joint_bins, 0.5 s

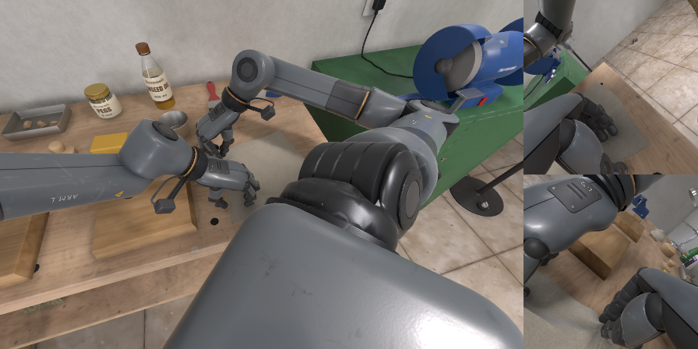R joints -35 65 31 118 -78 70 128, 364 -342 34, 1 2 -100, 62 78 2, 0, tips 14 39 123, 24 50 125, 6 52 126, -13 48 121. L joints 125 6 -118 93 14 35 73, 258 -252 17, -3 -2 -100, 75 66 -3, 37, tips 17 -20 123, 26 -72 124, 6 -75 124, -15 -71 121. Torso joints 599. Camera 85 -64 464, 28 -52 -81, -88 -48 0

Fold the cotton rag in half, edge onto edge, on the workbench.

128 128 128 128 128 128 128 0 128 128 128 128 128 128 128 128 128 128 128 128 127 126 129 127 129 128 128 64 128 127 128 128 130 128 128 130 128 128 131 128 128
